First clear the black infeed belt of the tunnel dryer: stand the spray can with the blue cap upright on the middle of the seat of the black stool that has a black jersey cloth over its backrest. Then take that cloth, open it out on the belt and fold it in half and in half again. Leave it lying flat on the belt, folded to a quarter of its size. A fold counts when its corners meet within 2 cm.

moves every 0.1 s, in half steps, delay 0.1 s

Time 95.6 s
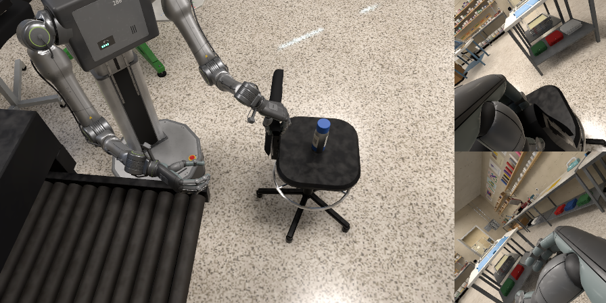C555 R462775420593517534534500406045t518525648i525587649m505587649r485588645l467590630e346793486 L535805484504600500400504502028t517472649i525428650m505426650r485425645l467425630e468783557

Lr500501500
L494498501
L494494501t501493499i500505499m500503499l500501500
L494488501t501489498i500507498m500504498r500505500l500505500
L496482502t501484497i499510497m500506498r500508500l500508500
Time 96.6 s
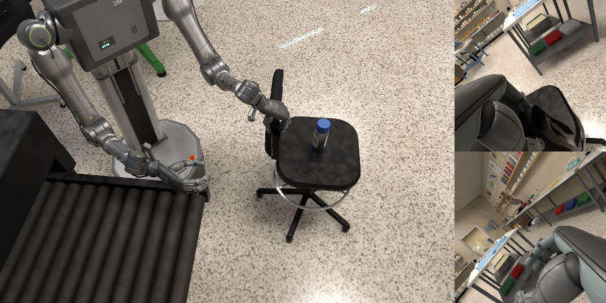C555 R462775420593518534534500406045t518525648i525587649m505587649r485588645l467590630e346793486 L535803484503600500400503502028t516473649i525428650m504427650r485427646l466426631e469782557

R494496501 L494468498t502487498i500507498m500505498r500505498
L494466498t502482497i500509497m500506498
L494472498t502479495i499510496m501507497
L494472498
L494474498
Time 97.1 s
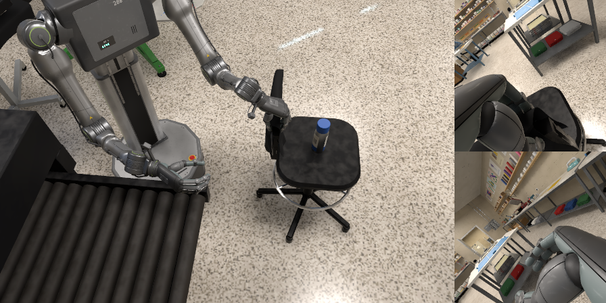C555 R462775420593518534534500406045t518525648i525587649m505587649r485588645l467590630e346793486 L535799485503600500400503502027t517473649i525429650m505427650r484427646l467426630e470781556

L494476498i500510497m500507497l500502499
hold
L494484498l500501500
Lr501506498
hold
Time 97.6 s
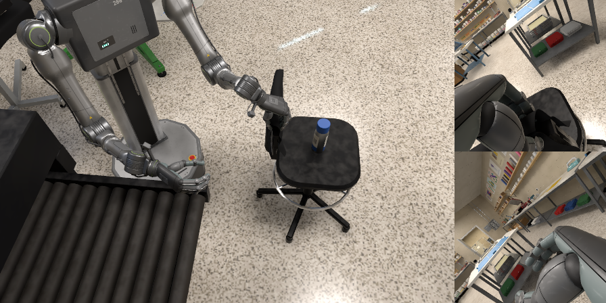C555 R462775420593518534534500406045t518525648i525587649m505587649r485588645l467590630e346793486 L535797485504600500400504502026t516471649i525428650m505426650r484426647l467428630e470780556

hold
hold
Ll500501500
hold
hold
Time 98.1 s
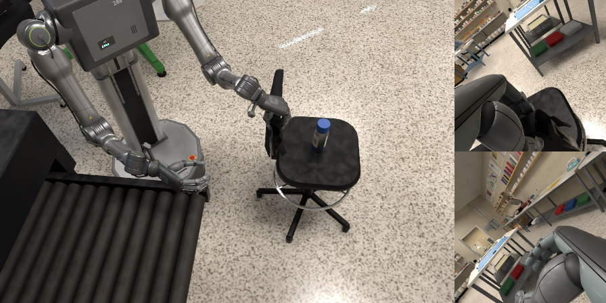C555 R462775420593518534534500406045t518525648i525587649m505587649r485588645l467590630e346793486 L535797485503600500400503502026t516471649i525428650m505427650r485426647l467428630e470780556

hold
hold
hold
hold
hold
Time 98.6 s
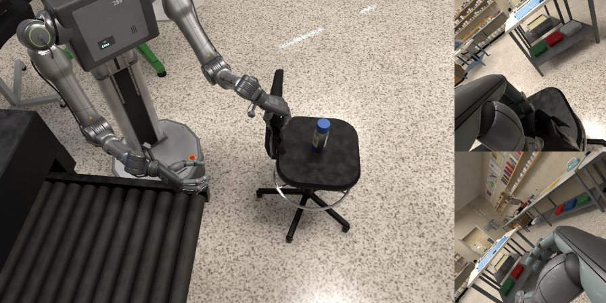C555 R462775420593518534534500406045t518525648i525587649m505587649r485588645l467590630e346793486 L535797485503600500400503502026t516471649i525428650m505427650r485426647l467428630e470780556

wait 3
L492490497t502482496i499510497
L488490497t502484497i499509497
Lt502486498i499508498m500506498r501506498
Lt502487498
L489488498t502488498i500508498
L489486498r500506498
